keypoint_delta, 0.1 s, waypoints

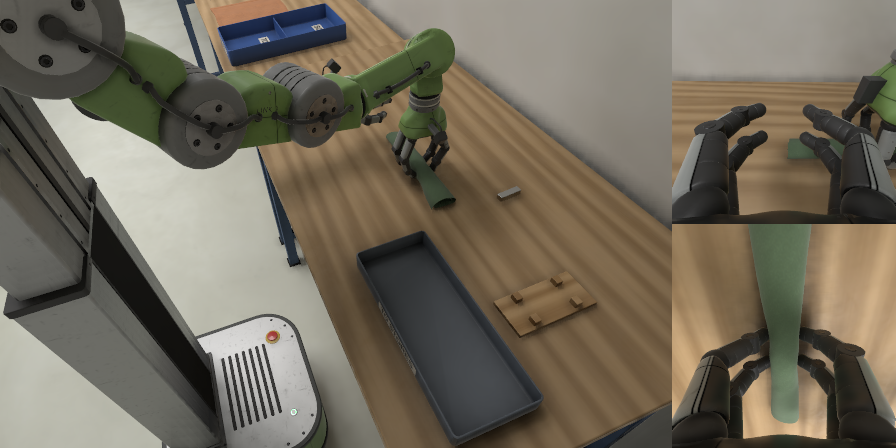R 137 616 741, 0 100 -1, -95 0 -32, 29, tips 19 -22 147, 18 23 148, -18 22 148, -18 -22 148. L 56 528 868, 92 26 31, 32 0 -95, 40, tips 18 28 147, 18 -28 147, -18 -28 147, -18 28 146. Base. Camera 1498, -6 73 68, 100 8 0

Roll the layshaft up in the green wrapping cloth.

R500493500487500496515500505t500503499i500495499m500496499r500504499 L500500500498501503501502495t500500500i500500500m500500500r500500501 B500500500
